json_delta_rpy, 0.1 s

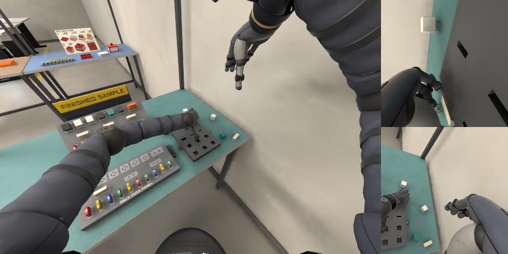R 494 -123 399, 0 0 -100, 100 0 0, 96, tips 15 -12 123, 21 106 124, 4 106 125, -13 107 122, -28 104 102. L 730 17 13, 54 44 -72, -64 77 0, 37, tips 15 -11 125, 15 -82 125, 6 -44 74, -10 -40 66, -21 -39 59. Base. Head 0 45. Camera 131 0 552, 71 0 -71, 0 -100 0

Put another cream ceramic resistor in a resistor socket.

{"left": {"grip": 0.32}}
